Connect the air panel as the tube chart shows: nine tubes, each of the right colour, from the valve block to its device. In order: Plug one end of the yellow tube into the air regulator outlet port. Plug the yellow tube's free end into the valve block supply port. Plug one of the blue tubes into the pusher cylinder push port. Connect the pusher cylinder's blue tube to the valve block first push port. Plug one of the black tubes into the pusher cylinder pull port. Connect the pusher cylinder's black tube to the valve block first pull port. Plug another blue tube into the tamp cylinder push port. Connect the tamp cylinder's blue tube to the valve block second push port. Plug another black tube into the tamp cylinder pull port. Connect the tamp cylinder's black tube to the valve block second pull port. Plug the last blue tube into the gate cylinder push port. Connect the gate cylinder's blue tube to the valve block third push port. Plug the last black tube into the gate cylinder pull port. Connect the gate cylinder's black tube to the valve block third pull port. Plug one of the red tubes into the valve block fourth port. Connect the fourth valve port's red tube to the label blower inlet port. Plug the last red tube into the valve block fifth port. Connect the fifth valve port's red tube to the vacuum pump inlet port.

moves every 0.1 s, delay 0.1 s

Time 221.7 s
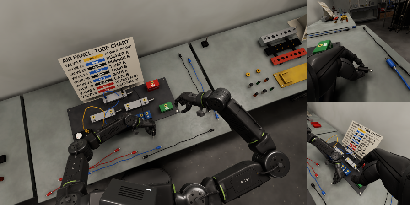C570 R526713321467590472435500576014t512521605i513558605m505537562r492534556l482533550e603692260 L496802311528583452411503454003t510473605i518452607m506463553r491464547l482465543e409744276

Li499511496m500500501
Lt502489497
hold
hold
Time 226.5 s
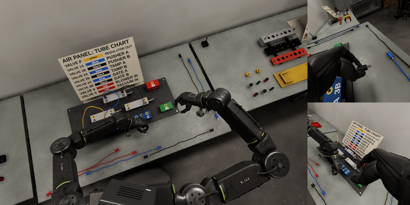C570 R526713321467590472435500576014t512521605i513558605m505537562r492534556l482533550e603692260 L480790313516596476412502452003t513472604i513449605m506462553r492464547l482465543e390733276

L466486503527495516500
L467488504527494517500
L466488504527494518500
L466489505527494519500
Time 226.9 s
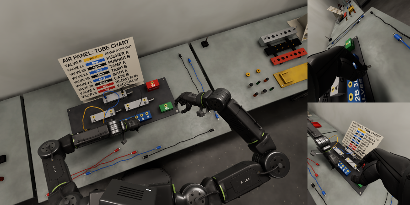C570 R526713321467590472435500576014t512521605i513558605m505537562r492534556l482533550e603692260 L470787315500600503415502448003t513472604i513449605m506462553r492464547l482465543e383730273

L466489505527494519500
L466490505527495519500
L465490505527495520500
L463491506526495521500
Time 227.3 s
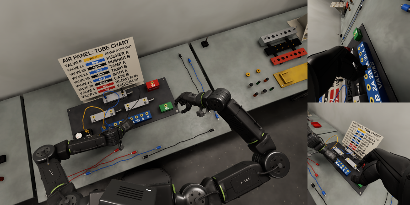C570 R526713321467590472435500576014t512521605i513558605m505537562r492534556l482533550e603692260 L456782319476590536418501442003t513472604i513449605m506462553r492464547l482465543e377731267

L460493506526494521500
L460500507524495520500e492504486
L462508506521495518500e493505487
L470517505515497514500
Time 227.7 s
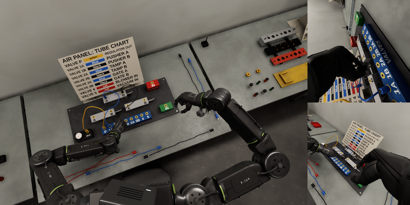C570 R526713321467590472435500576014t512521605i513558605m505537562r492534556l482533550e603692260 L445780322458572555421501438003t513472604i513449605m506462553r492464547l482465543e375732263

L481522503
L492520500t502490497i502510497
Lt501494498i501506498
Lt501496499i500504499
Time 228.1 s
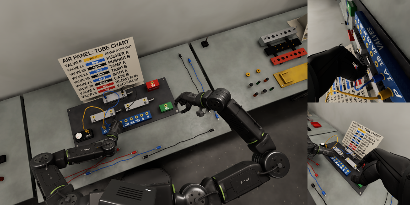C570 R526713321468590472435500576014t512521605i513558605m505537562r492534556l482533550e603692260 L438787323450562561423500437003t513472604i514449605m506462553r492464547l482465543e374735259

L500501499m500500501r500500501l500500501
hold
Lt501494499i501506499
hold
